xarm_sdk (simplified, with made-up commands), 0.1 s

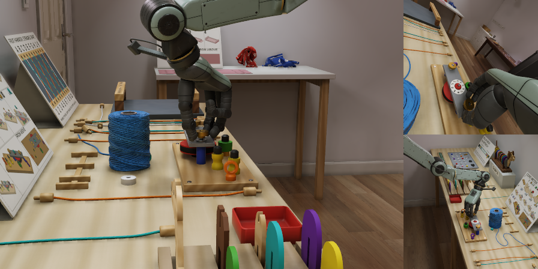R 597 128 88, 0 0 -100, -64 -76 0, 32, tips 19 30 148, 31 81 150, 8 81 150, -13 48 80. Camera 514 1228 318, 7 -97 -21, -100 -8 1
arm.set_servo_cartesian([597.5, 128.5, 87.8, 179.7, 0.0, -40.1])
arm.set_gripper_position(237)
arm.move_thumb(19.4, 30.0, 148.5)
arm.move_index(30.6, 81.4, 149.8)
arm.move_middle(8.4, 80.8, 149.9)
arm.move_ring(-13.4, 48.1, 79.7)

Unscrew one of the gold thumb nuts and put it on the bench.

arm.set_servo_cartesian([597.4, 128.5, 87.8, 179.7, 0.0, -40.1])
arm.set_gripper_position(133)
arm.move_thumb(19.3, 37.5, 148.5)
arm.move_index(30.6, 74.5, 149.7)
arm.move_middle(8.4, 75.7, 149.9)
arm.move_ring(-13.4, 48.1, 79.8)
